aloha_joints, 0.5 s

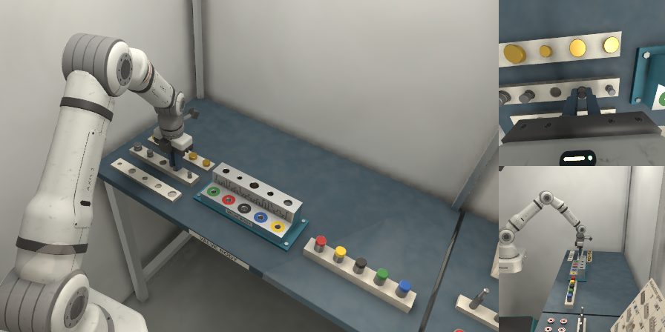R joints -13 42 95 0 42 22, 621 129 41, 0 0 -100, -16 -99 0, 15. Torso joints 523. Base. Camera -104 -415 850, 68 28 -67, 42 -90 5
[-0.227, 0.740, 1.665, 0.000, 0.733, 0.383, 0.13, 0.523, 0.000, 0.000, 0.000]

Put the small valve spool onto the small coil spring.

[-0.216, 0.682, 1.663, 0.000, 0.793, 0.372, 0.00, 0.523, 0.000, 0.000, 0.000]
